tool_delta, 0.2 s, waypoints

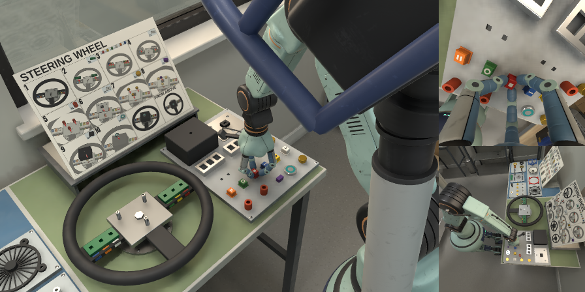R 61 801 766, 0 100 0, 72 0 70, 18, tips 0 -16 146, 15 9 146, -14 9 146. Base. Camera 823, -3 68 74, 100 5 0

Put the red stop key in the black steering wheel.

R500500470500500500485t500505498i493496497m507496497 B500500500
